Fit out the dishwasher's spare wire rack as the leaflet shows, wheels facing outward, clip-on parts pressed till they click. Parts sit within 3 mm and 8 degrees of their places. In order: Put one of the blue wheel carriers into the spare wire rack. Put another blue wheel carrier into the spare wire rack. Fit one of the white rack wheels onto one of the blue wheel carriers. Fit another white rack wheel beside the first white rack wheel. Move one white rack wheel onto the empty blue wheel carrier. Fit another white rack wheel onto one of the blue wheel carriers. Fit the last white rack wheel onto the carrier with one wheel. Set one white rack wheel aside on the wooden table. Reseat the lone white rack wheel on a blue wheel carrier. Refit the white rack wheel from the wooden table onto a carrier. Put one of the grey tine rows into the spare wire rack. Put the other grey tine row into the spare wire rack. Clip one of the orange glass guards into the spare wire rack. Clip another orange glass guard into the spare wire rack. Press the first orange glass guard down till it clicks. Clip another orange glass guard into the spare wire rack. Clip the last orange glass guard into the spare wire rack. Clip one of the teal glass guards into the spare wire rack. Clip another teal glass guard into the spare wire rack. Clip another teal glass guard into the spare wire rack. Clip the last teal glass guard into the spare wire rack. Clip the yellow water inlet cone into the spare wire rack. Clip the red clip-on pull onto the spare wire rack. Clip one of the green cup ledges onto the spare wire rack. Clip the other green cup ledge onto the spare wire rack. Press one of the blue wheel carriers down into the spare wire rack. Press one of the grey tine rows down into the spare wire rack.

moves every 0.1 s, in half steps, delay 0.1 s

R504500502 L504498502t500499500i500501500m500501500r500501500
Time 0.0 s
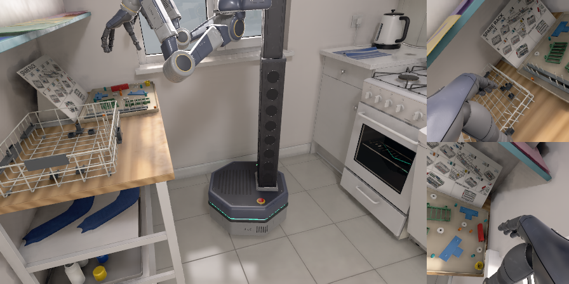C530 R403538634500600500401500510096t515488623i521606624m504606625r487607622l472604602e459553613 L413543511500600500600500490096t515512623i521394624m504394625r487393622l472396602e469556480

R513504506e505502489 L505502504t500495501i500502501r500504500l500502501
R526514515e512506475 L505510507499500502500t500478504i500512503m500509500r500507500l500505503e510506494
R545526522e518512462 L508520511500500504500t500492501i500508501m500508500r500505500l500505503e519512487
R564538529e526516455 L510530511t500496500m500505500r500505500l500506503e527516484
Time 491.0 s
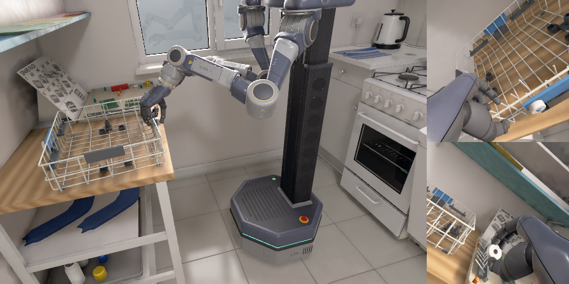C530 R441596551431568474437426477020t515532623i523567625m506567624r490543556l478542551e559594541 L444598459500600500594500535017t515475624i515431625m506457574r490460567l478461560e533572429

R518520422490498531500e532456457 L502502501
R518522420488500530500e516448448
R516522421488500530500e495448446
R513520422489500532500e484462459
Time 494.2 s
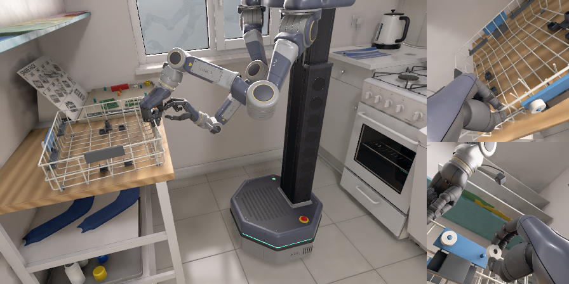C530 R447607498406500465497400509020t515532623i523567625m506566624r490543556l478542551e546580524 L444600459500600500594500535000t515459624i517448626m506457572r490460565l479461558e533572429

R489496495477502493500 Lm500500497r500500497l501500497
R489496495477500493500 Li507533480m500500497r500500497
R488498497478500494500t502513496i500493499m499493498 Lt504472484i507530482m500500497r500500497l500500498
R488498497478502494500 L504490502m500500497r500500497l500500498
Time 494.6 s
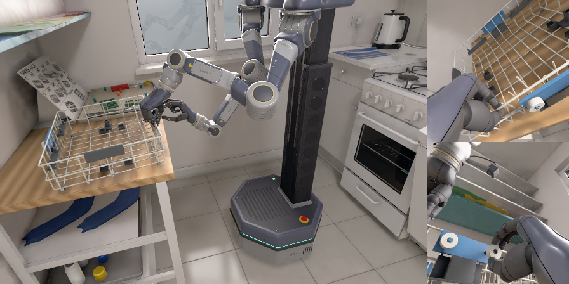C530 R444606496406499466492404525020t515532623i523567625m506566624r490543556l478542551e542578523 L444601459500600500594499535000t513455622i517451625m506457569r490460561l480461555e533573429

R488496497478502494500 Lt506473485m500500497l500500498
R492496498483502494500 Lm500500497r500499497l500499498
R496496500488500497500 Lm500500497
R499496502492500498500 Lm500499498l500499499
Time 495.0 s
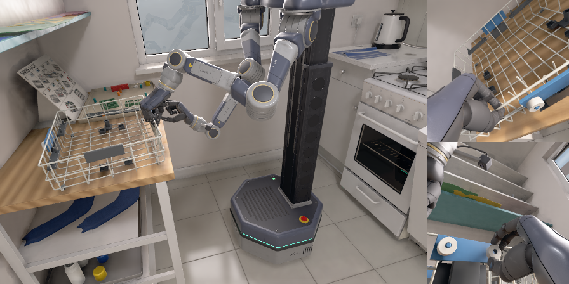C530 R441606495405498468489409539019t516532623i524567626m505566624r490543556l478542551e538577522 L444601459500600501594499535000t513455622i517451625m506456565r490460558l479460552e533573429

Lm500499498r500499499l500499499
R503498504500500500500 Lm500499499
hold
Lr499499499l500499500
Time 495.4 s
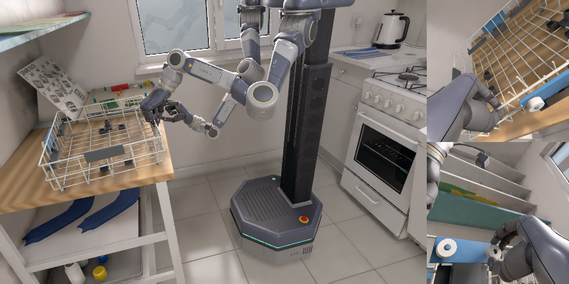C530 R441606495405498468488409541019t516532623i524567626m505566624r490543556l478542551e537576522 L444601459500600501594499535000t513455622i517451625m506455563r490459557l478459551e533573429

hold
hold
R505496504
hold
Lt507472484r500499500
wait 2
L502492501
Ri499492498m500495498 L502494501
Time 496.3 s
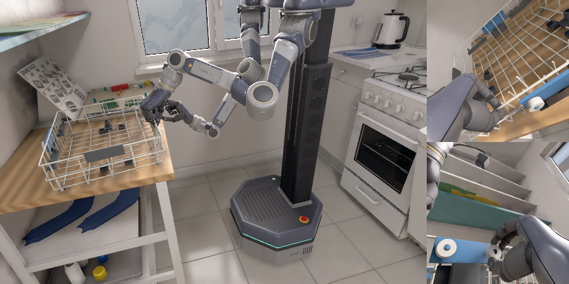C530 R441606496405498468488409541019t516532623i524567626m505566624r490543556l478542551e538576522 L444601459500600501594499535000t513455622i517451625m506455563r490457556l478458551e533573429

L502496501
L502498501
Li506530483
Li506529483
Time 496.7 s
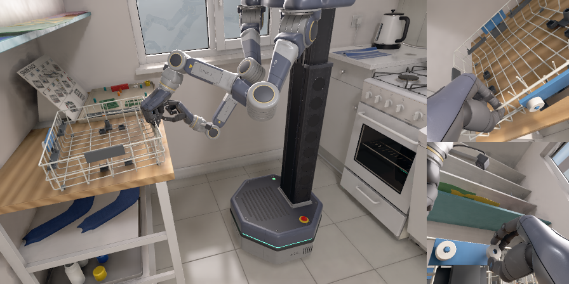C530 R441606496405498468488409541019t516532623i524567626m505566624r490543556l478542551e538576522 L444601459500600500594500535000t513455622i517451625m506455563r490457556l478458551e534573429

Lt507471484
hold
Lt506473485i505527485
L502498501t506476488i504523488
L501504503t506479490i504520490
L501510503t505481491i503518491
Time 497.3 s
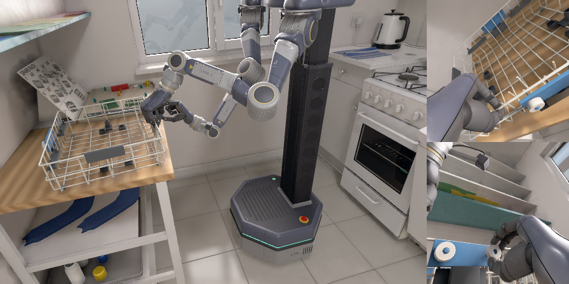C530 R441606496405498468488409541019t516532623i524567626m505566624r490543556l478542551e538576522 L444602459500600500594500535000t513456622i517451625m506455563r490457556l478458551e534573429

L503514504t506482492i503516493e503500499
L501518503t504485494i503515493
L502516501t505487495i503515494
L504510502t505488495i503517492
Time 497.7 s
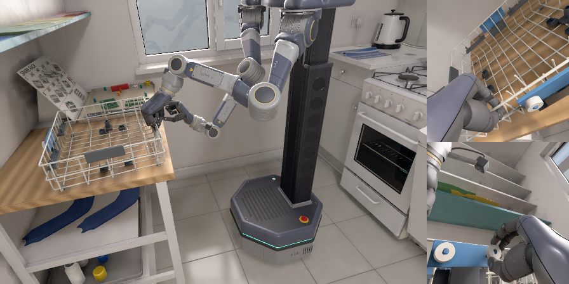C530 R441606496405498468488409541019t516532623i524567626m505566624r490543556l478542551e537576522 L444605459500600500594500535000t511454622i517452625m506455563r490457556l478458551e534574429

L504506502i503516493
Lt505493498i502509496
Lt506486496i503515493m500500501
hold
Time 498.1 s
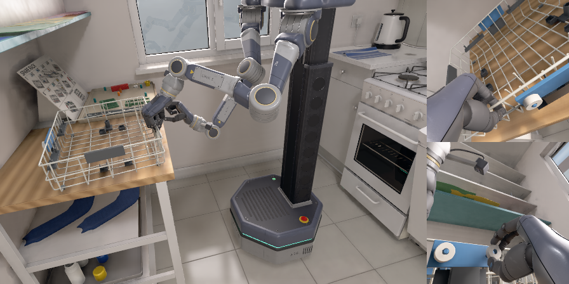C530 R441606496405498468488409541019t516532623i524567626m505566624r490543556l478542551e537576522 L444606459500600500594500535000t511455622i518454624m506455563r490457556l478458551e535575430

Lt506486495i502513494
Lt507486495i503515493r500500501l501501501
Lr500500501
Rt501513496i498491497m501495498 Lm500500499r500500499l501500500
Ll500499499
hold
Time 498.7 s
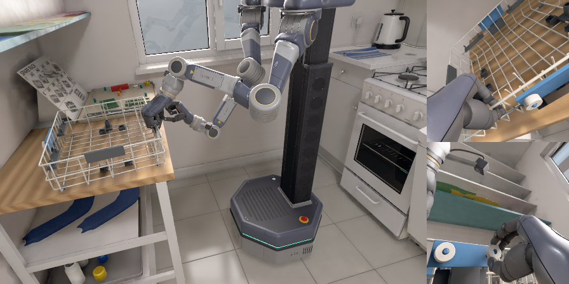C530 R441606496405498468488409541019t516532623i524566625m506566624r490543556l478542551e537576522 L444606459500600500594500535000t510453623i518454624m506455564r490457557l479459552e535575430

L503500504
L503504504
R502500501 L503508504
L501510503
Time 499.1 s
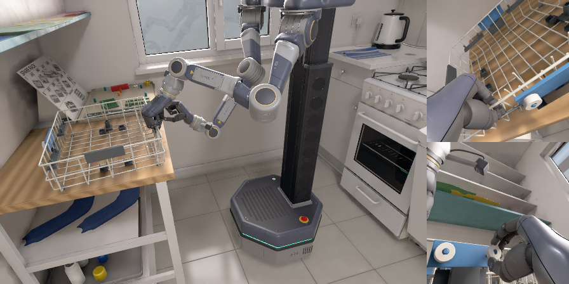C530 R441606496405498468488409541019t516531623i524566625m506566624r490543556l478542551e537576522 L444607459500600500594500535000t510453623i518454624m506455563r490457556l478458551e535575430

R501500503 L503514504
R502502501 L505518504t505504502i499495502m500501505r500501503l501501503
L505520504m500502509r500502506l501502505
L505524504m500502511r500502507l501502506
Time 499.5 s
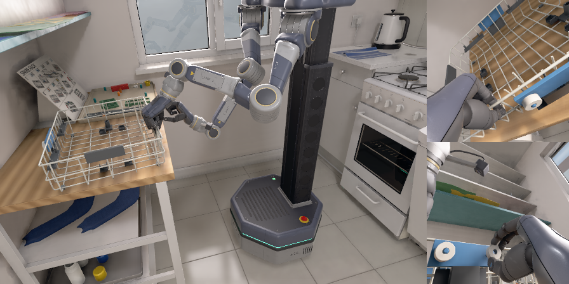C530 R442606496405498468488409541019t515531623i524566625m506566624r490543556l478542551e537577523 L443607459499600500594501535000t510454623i518454624m506455560r490458557l478458551e535576430

L505526504t506487495i502513495m500501510r500501503l500501503
L505528504t507485494i503514494m500500506r500499498l500500499
Lt506487495m500499504r500500497
Lt505505502i498495502m500500507r500500499l500500499
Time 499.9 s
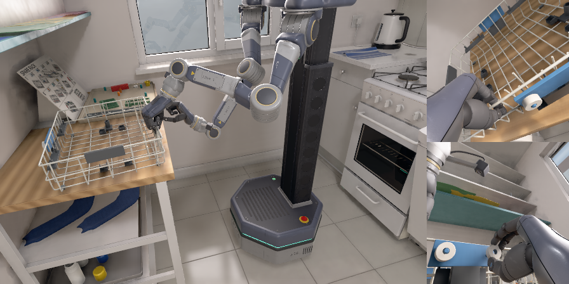C530 R442606496405497468488409541019t515531623i524566625m506566624r490543556l478542551e537577523 L443607459498600499594502535000t510452622i519455624m506456561r490459562l479460556e535576430

Lt506504502i499496501m500501510r500500502l500500502
Lt506505502i499495501m500501512r500500504l500501503
Lm500501513r500501504l500501503
R497500501 Lr500501504l500501502
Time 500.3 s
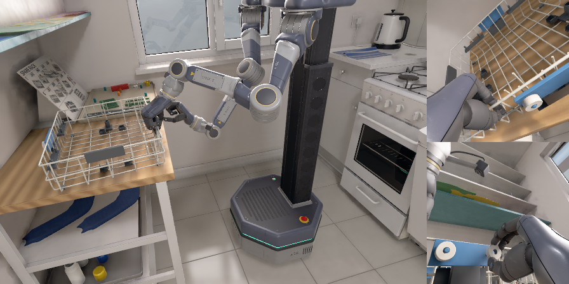C530 R442606496405498468488409541019t515531623i524566625m506566624r490543556l478542551e537577523 L443607459498600499594502535000t509455623i518454624m507456561r490459562l479460557e535576430

Lm499500512l500500502
R496502498 Lt506501501
R498500499
hold
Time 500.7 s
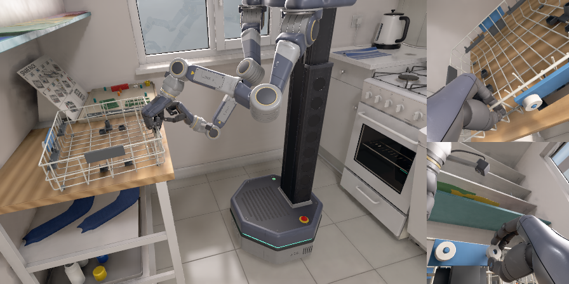C530 R441606495405497468488409541019t515531623i524566625m506566624r490543556l478542551e536577523 L443607459498600499594502535000t509456623i518454624m506457563r490460564l478461559e535576430

hold
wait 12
Rt502514496i498492498
hold
hold
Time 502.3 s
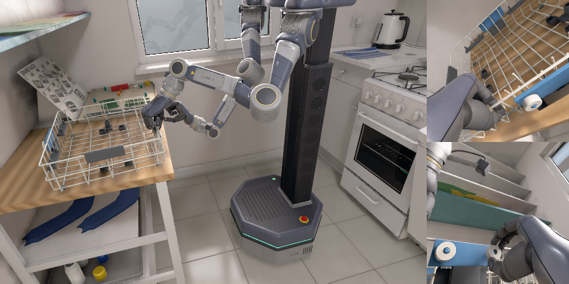C530 R441606495405497468488409541019t516531623i524566625m506566624r490543556l478542551e536577523 L443607459498600499594502535000t509456623i518454624m506457564r490460565l478461559e535576430

hold
hold
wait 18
R496502500
R494504499
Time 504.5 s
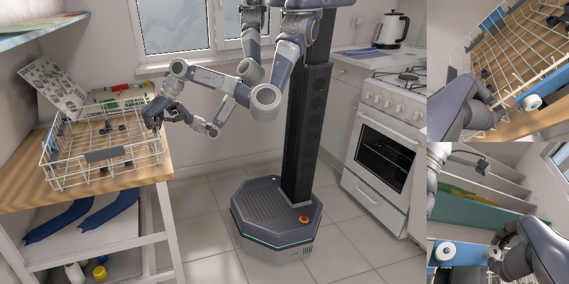C530 R441606495405497468488409541019t516531623i523567625m506566624r490543556l478542551e536577523 L443607459498600499594502535000t509456623i518454624m506457564r490460565l478461559e535576430

R494504499
R495502497
R493500497
R492500498
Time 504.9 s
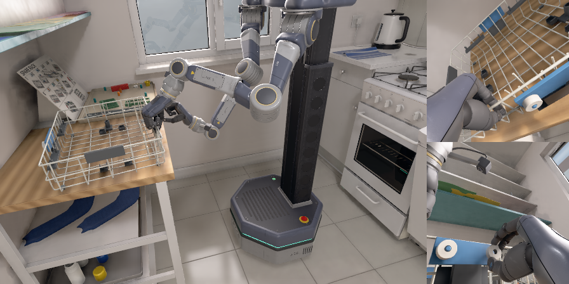C530 R440607495405497468489409541019t516531623i523567625m506566624r490543556l478542551e535577523 L443607459498600499594502535000t509456623i518454624m506457564r490460565l478461559e535576430

hold
hold
hold
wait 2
R497504501
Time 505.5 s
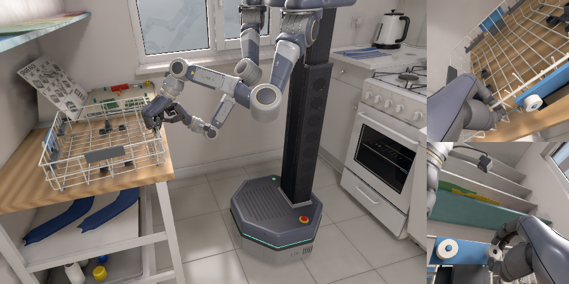C530 R440607495405497467488409541019t516531623i523567625m506566624r490543556l478542551e534577524 L443607459498600499594502535000t509456623i518454624m506457564r490460565l478461559e535576430

hold
hold
hold
hold
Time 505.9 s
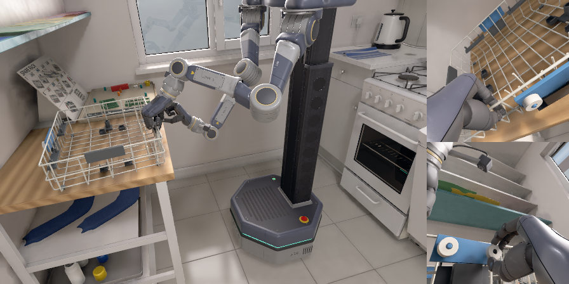C530 R439607495405497468489409541019t516532623i523567625m506566624r490543556l478542551e533578524 L443607459498600499594502535000t509456623i518454624m506457564r490460565l478461559e535576430

hold
hold
Rt500514496i499492498
hold
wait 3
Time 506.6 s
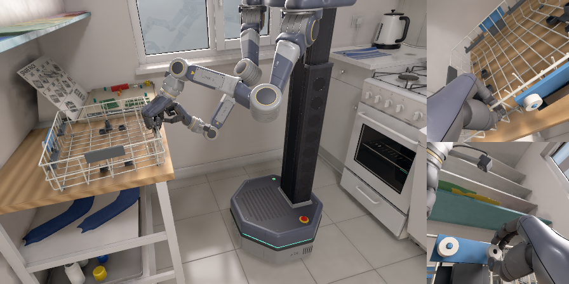C530 R439607495405497468489409541019t515532624i523567625m506566624r490543556l478542551e533578524 L443607459498600499594502535000t509456623i518454624m506457564r490460565l478461559e535576430

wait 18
R496502500
R494502499
R492500498
R492500498
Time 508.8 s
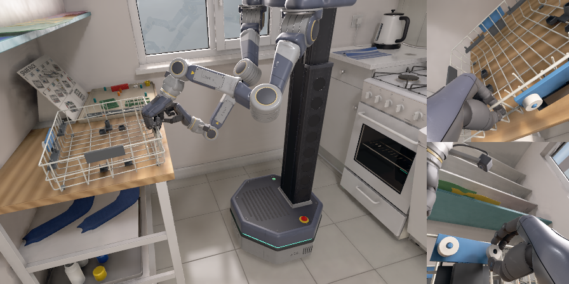C530 R439607494405497468489409541019t515532624i524567625m506566624r490543556l478542551e533578524 L443607459498600499594502535000t509456623i517454624m506457564r490460565l478461559e535576430

hold
hold
Rt502514496
hold
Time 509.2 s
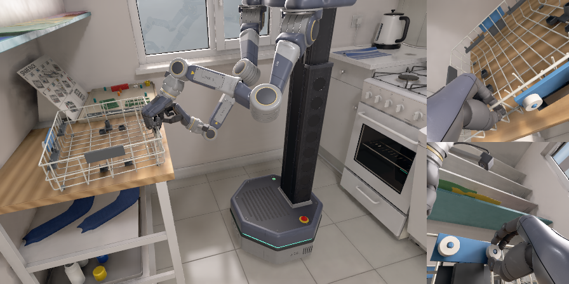C530 R438607494405497468488409541019t515532624i524567625m506566624r490543556l478542551e532578524 L443607459498600499594502535000t509456623i517454624m506457564r490460565l478461559e535576430

hold
hold
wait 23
R496502500
R494502499
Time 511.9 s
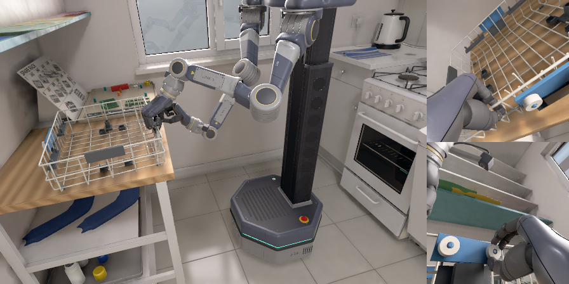C530 R438607494405497468488409541019t516532624i524567625m506566624r490543556l478542551e532578524 L443607459498600499594502535000t509455623i517453624m506457564r490460565l478461559e535576430

hold
R496500498
hold
hold
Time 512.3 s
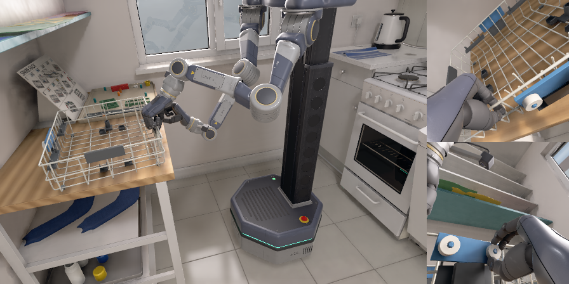C530 R438607494405497468489409541019t516532624i524567625m506566624r490543556l478542551e531578525 L443607459498600499594502535000t509455623i517453624m506457564r490460565l478461559e535576430

hold
R497502501
hold
hold
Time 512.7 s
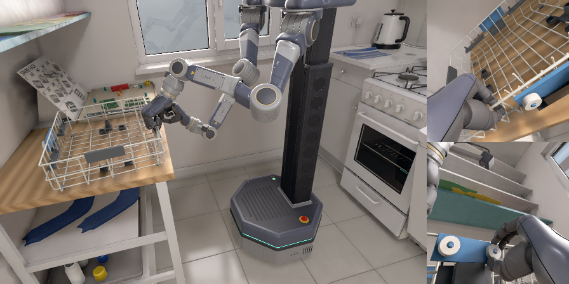C530 R438607494405497468489409541019t516532624i524567625m506566624r490543556l478542551e531578525 L443607459498600499594502535000t509455623i517453624m506457564r490460565l478461559e535575430

hold
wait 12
Rt502514495m499495499
hold
hold
